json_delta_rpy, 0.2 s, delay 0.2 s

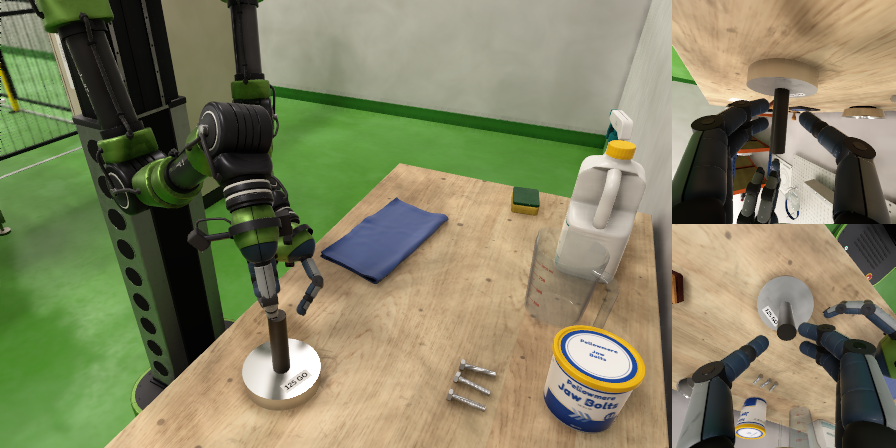R 536 -348 174, 5 5 -100, -69 73 0, 33, tips 0 -26 145, 12 24 146, -12 25 146. L 504 -265 79, 40 -75 -53, 88 48 0, 33, tips 0 25 145, 12 -24 146, -12 -24 146. Camera 864 -746 606, -41 75 -52, 88 48 -1

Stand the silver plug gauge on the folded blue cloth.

{"right": {"position": {"x": -0.2, "y": 1.7, "z": -14.9}, "grip": 0.31, "thumb": {"thumb_x": 0.0, "thumb_y": -3.7, "thumb_z": -0.1}, "index": {"index_x": 0.0, "index_y": 4.2, "index_z": 0.0}, "middle": {"middle_x": 0.0, "middle_y": 4.1, "middle_z": 0.1}}, "left": {"position": {"x": 8.1, "y": -17.9, "z": -6.9}, "grip": 0.32, "thumb": {"thumb_x": 0.0, "thumb_y": 4.4, "thumb_z": 0.0}, "index": {"index_x": 0.0, "index_y": -4.7, "index_z": -0.3}, "middle": {"middle_x": 0.0, "middle_y": -4.8, "middle_z": 0.1}}}
